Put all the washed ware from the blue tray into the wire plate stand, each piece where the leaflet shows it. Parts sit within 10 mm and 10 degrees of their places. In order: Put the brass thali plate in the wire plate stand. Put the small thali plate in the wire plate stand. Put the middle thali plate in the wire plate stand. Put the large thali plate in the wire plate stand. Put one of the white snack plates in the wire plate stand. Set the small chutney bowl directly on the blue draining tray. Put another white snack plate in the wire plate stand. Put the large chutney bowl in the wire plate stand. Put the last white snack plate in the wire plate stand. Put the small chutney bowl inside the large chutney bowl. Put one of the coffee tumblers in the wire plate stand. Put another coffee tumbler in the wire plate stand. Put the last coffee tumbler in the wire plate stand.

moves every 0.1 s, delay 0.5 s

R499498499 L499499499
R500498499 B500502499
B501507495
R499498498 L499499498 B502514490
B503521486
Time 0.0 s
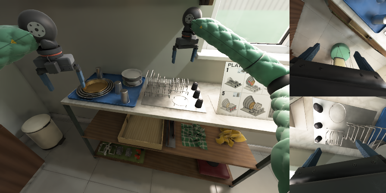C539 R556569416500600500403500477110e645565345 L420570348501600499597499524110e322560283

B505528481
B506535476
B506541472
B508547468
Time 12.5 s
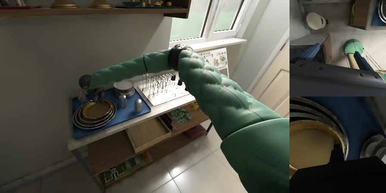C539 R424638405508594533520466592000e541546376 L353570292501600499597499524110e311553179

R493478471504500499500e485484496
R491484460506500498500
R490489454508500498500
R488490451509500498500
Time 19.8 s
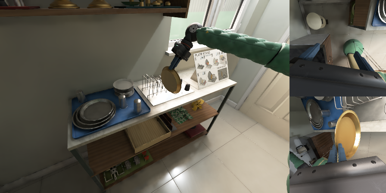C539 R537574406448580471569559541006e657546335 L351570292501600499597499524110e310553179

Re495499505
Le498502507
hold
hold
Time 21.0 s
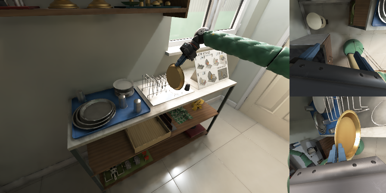C539 R546576420438573471565568533006e658549334 L351570292501600499597499524110e310553179

R500500502
R498502507500500501500
R495504511
R494506514
R494507515
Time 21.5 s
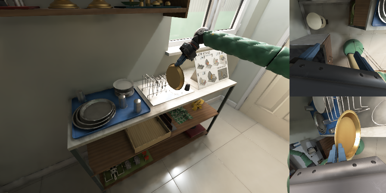C539 R546576420438573471566568532006e657549335 L351570292501600499597499524110e310553179

R493507515
R492508517
R490511521
R488513526
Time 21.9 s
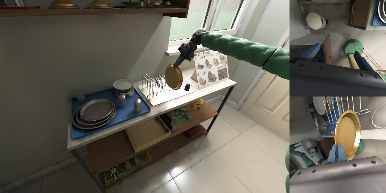C539 R544578424438573471565569532006e655550337 L351570292501600499597499524110e310553179

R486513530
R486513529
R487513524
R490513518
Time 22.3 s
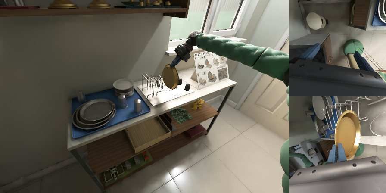C539 R540582432438573471565569532006e650551342 L351570292501600499597499524110e310553178

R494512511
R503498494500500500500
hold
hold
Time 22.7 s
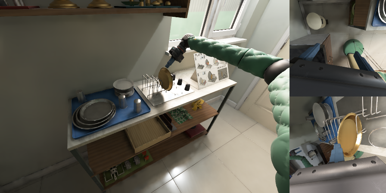C539 R534588444438572470565569532000e639553351 L351570292501600499597499524110e310553178

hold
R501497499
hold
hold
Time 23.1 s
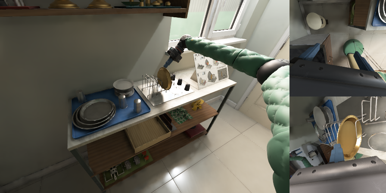C539 R534589447437572470565569532000e635555355 L351570292501600499597499524110e310553178

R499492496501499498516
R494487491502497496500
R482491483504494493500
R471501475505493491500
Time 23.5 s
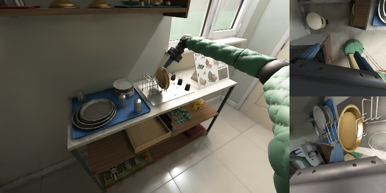C539 R533589447438572470565569532000e636554354 L351570292501600499597499524110e310553178

R464508471506492490500
R461511469507492489500e482491511
R462512469507492490500e481489511
R463511468507492490500
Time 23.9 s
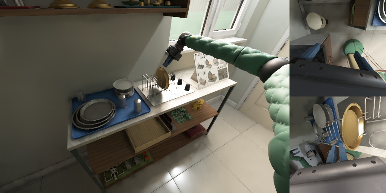C539 R531586444442575470567566536016e635553354 L351570292501600499597499524110e310553178

R463512468507492490500
R462512468508492490500
R461511468508492490500
R460511468509491490500
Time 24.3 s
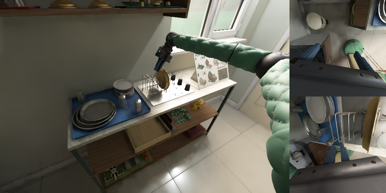C539 R515590432458586472571551549016e631549357 L351570292501600499597499524110e310553178

R461512469509491491500e463489516
R462512470509492491500e461487515
R462511472510492491500
R462512472510491492500
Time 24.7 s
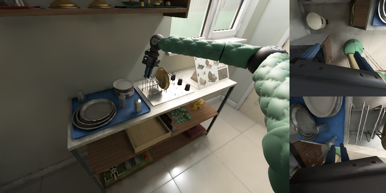C539 R498596418475594478570533563016e623544361 L351570292501600499597499524110e310553178

R461511472510491493500
R461513472510492492500
R460513471511492492500
R459513470511492493500e444490509
